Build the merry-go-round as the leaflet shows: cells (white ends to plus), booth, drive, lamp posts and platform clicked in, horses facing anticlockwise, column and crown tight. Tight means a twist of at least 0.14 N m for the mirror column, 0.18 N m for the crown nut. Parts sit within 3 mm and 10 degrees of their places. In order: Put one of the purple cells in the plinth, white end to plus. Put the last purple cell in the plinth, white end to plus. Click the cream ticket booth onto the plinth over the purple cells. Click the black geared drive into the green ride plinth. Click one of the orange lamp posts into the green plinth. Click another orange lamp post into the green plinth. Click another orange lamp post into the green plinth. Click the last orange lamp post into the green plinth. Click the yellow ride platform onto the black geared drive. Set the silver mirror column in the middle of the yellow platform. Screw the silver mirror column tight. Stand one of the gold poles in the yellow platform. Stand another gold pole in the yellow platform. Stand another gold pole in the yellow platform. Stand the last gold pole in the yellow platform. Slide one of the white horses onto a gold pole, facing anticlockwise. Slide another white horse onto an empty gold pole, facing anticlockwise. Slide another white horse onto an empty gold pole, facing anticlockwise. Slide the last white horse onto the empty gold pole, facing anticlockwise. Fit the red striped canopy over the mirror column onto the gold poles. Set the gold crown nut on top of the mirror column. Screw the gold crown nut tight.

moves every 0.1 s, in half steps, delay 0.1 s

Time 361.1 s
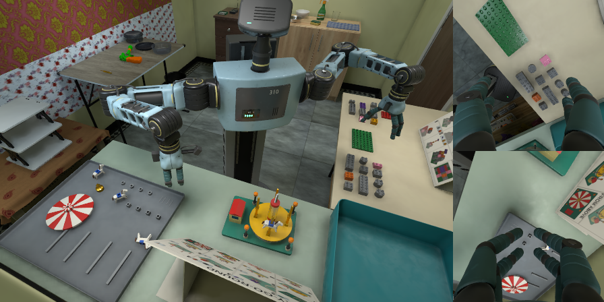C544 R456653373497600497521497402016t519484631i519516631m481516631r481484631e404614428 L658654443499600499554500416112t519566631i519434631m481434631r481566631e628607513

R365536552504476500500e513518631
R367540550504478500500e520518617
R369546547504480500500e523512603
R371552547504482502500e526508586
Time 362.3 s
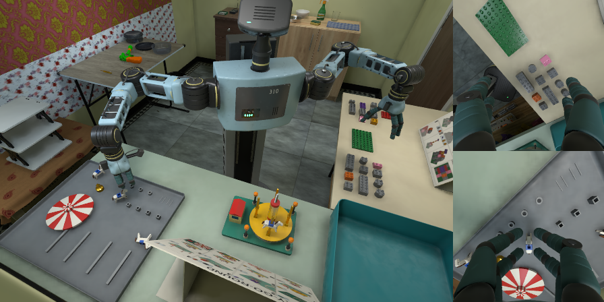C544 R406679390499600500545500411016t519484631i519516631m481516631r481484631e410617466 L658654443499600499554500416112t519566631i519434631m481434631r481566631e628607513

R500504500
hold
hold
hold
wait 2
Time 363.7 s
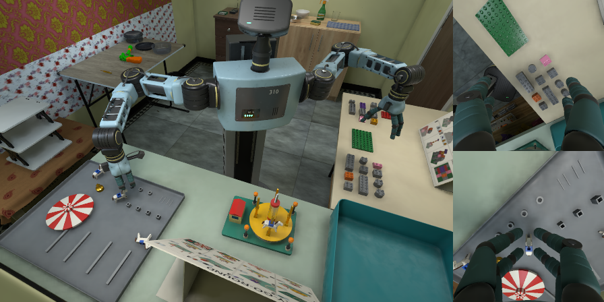C544 R406680390499600500546500411016t519484631i519516631m481516631r481484631e410618466 L658654443499600499554500416112t519566631i519434631m481434631r481566631e628607513

R500524498
R500538496
R500544498
R498536498
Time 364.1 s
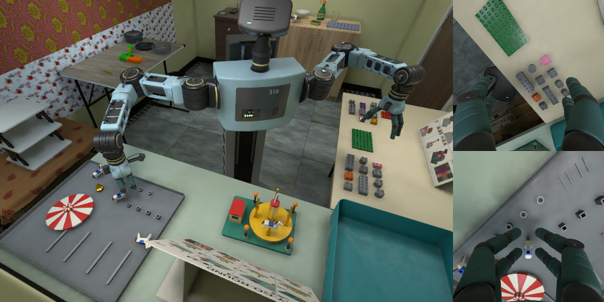C544 R406684390499600500546500411021t519481631i519518631m481519631r481481631e409618465 L658654443499600499554500416112t519566631i519434631m481434631r481566631e628607513

R498526500
hold
hold
hold
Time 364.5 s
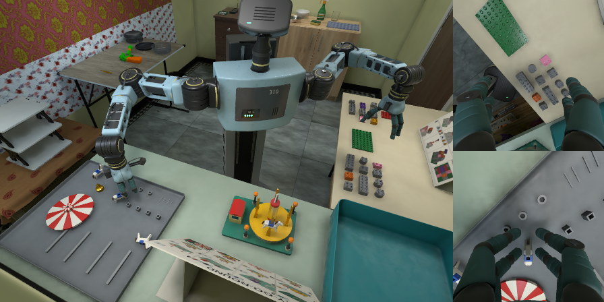C544 R406688390499600500546500411022t519481631i519519631m481519631r481481631e409618464 L658654443499600499554500416112t519566631i519434631m481434631r481566631e628607513

hold
Rt500504500i500495500m500496500r500505500
hold
Rt500504500m500496500
Rt500505500i500495500m500496500r500505500
Ri500495500m500496500r500505500
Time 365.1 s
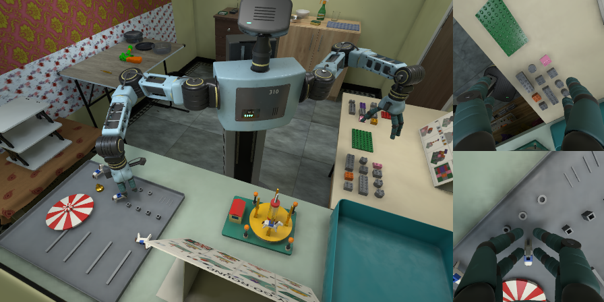C544 R406688390499600500546500411013t519485631i519514631m481515631r481485631e409618464 L658654443499600499554500416112t519566631i519434631m481434631r481566631e628607513

Rt500505500m500496500
Rt500505500i500495500m500496500r500505500
Rt500505500i500495500m500496500r500505500
Rt500505500i500495500m500501500r500500499
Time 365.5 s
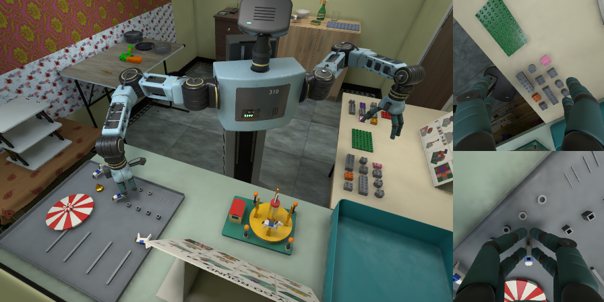C544 R406688390499600500546500411000t519492631i519508631m481512631r481490632e409618464 L658654443499600499554500416112t519566631i519434631m481434631r481566631e628607513

Rt500501500i500499500m500498499r500502499
Rt500503498i500495497m500493497r500507497
Rt500506496i500489494m500487494r500513494
Rt500509495i500485492m500483492r500517492
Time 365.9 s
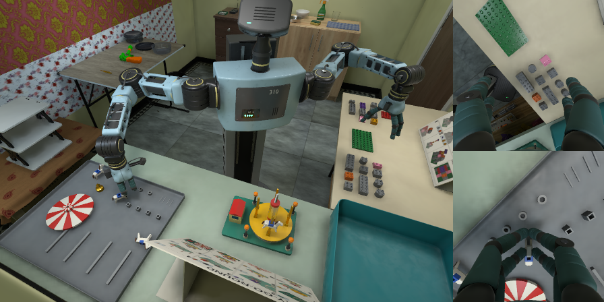C544 R406688390499600500546500411000t519494631i519507631m481512631r481490631e409618464 L658654443499600499554500416112t519566631i519434631m481434631r481566631e628607513

hold
Rm500484493
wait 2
R502494498
R502488498
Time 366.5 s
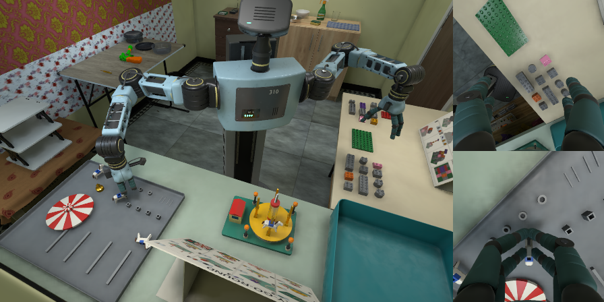C544 R406688390499600500546500411000t519494630i519506630m481511630r481491631e409618464 L658654443499600499554500416112t519566631i519434631m481434631r481566631e628607513

R502478498
R502472500
R502472500e502502504
R500476498e502508504
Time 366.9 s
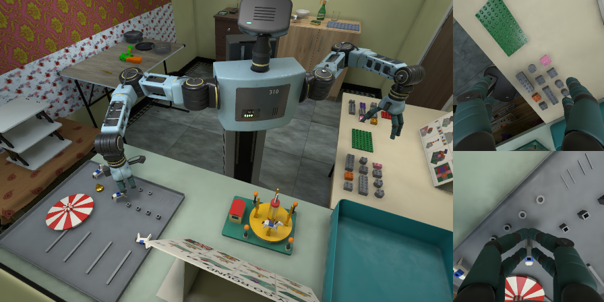C544 R406685389499600500546500411000t519494630i519506630m481511630r481491631e409617464 L658654443499600499554500416112t519566631i519434631m481434631r481566631e628607513

R500484498e500504498
Re500502498
hold
hold
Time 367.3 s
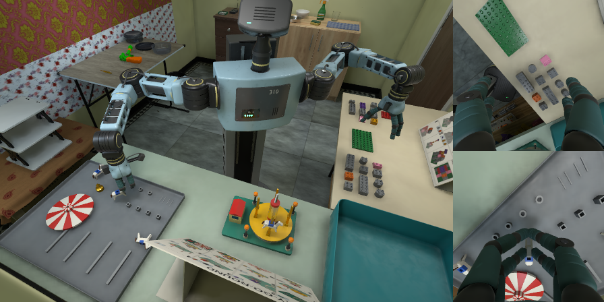C544 R406682389499600500546500411000t519494630i519506630m481511630r481491631e409618464 L658654443499600499554500416112t519566631i519434631m481434631r481566631e628607513

hold
hold
R504474500
R510444499500498500500
R531414492500496500500
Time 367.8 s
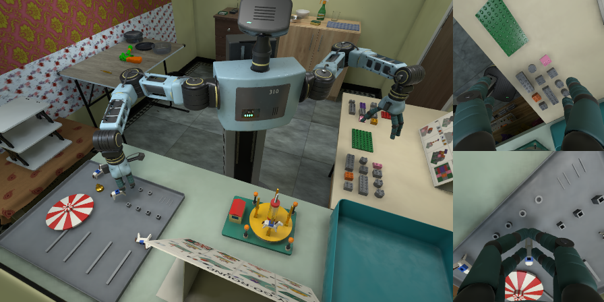C544 R406680389499600500546500411000t519494630i519506630m481511630r481491631e409618464 L658654443499600499554500416112t519566631i519434631m481434631r481566631e628607513

R559398482500494500500e493502482
R584396470500492500500
R602404463500488500500
R613418458502486500500
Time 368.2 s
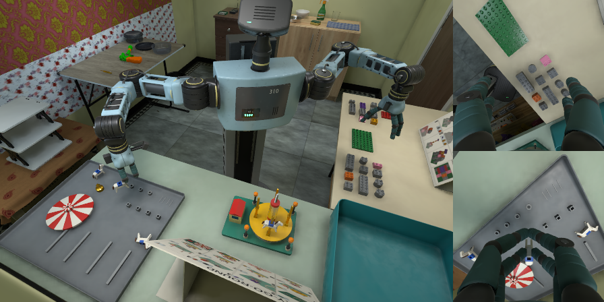C544 R416665386499600499549500413000t519494630i519506630m481511630r481491631e409617463 L658654443499600499554500416112t519566631i519434631m481434631r481566631e628607513

R623428455502484500500
R627436455502482500500
R631442457500480498500
R635448458500478498500
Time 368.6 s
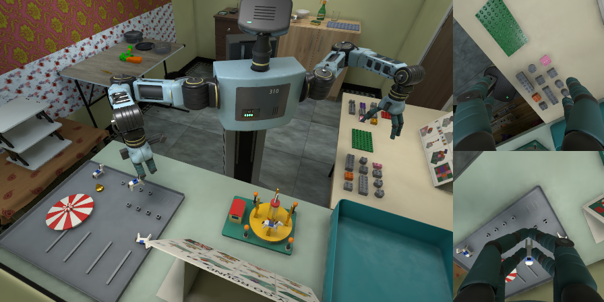C544 R435653380498600500557501418000t519494630i519506630m481511630r481491631e405616449 L658654443499600499554500416112t519566631i519434631m481434631r481566631e628607513

R638454460500476498500
R640458462500474498500
R640462464500474498500
R644466466498474498500
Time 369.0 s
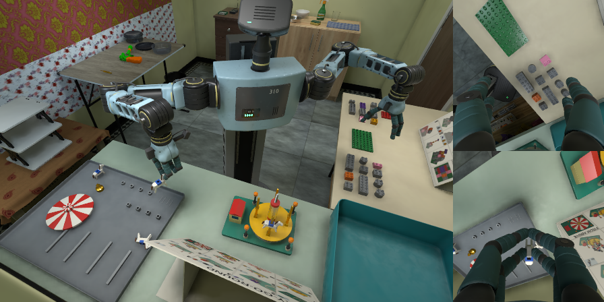C544 R457645373498600499567501426000t519494630i519506630m481511630r481491631e404612427 L658654443499600499554500416112t519566631i519434631m481434631r481566631e628607513

R648470467498472498500e559474349
R650474469498472498500e576468354
R650476471500472498500e588466363
R653478477500472498500e605466372
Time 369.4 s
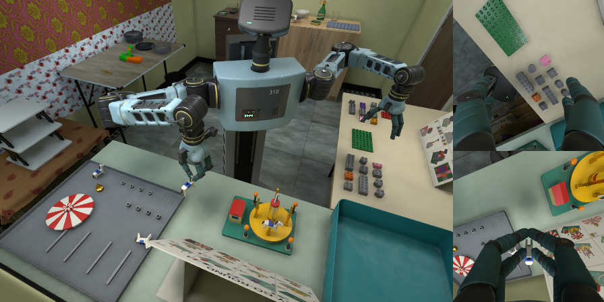C544 R480641368498600498577501437000t519494630i519506630m481511630r481491631e413608403 L659654442499600499554500416112t519566631i519434631m481434631r481566631e628607513

R655480481500472498500e616468383
R659484485498472498500e629472395
R661486486498474498500e636468410
R658488489498476498500e637472426
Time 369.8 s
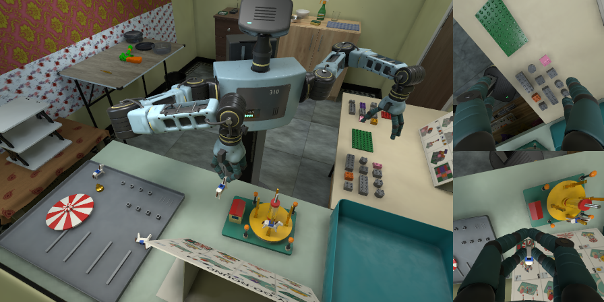C544 R505638365498600499586501449000t519494630i519506630m481511630r481491631e431603383 L659654442499600499554500416112t519566631i519434631m481434631r481566631e628607513

R652488493498476498500
R648490497498478498500
R646494500498478498500
R642510500498482498500
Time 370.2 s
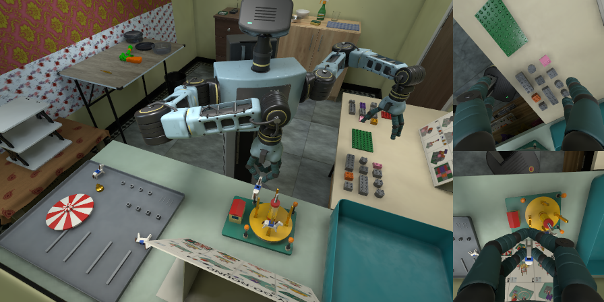C544 R530636364497600498592502461000t519494630i519506630m481511630r481491631e454599373 L659654442499600499554500416112t519566631i519434631m481434631r481566631e628607513

R634530498498484498500
R612562500498488498500
R586586502498490496500e574530495
R552588500
